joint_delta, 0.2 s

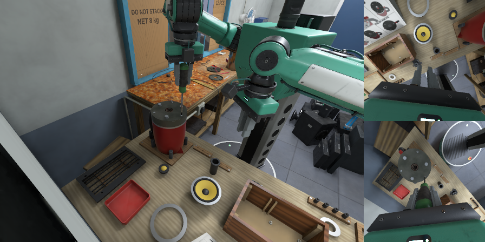R joints 113 10 -95 82 111 -92 -9, 579 47 366, 1 0 -100, -99 17 -1, 29. L joints 99 59 -84 116 -80 100 -134, 502 284 297, 0 0 -100, -22 -98 0, 15. Torso joints 604. Base. Camera 837 516 602, -39 -69 -61, -88 46 4

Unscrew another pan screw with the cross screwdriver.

R476499526495478479244471 L499500499500499499500500 T501 B500500500
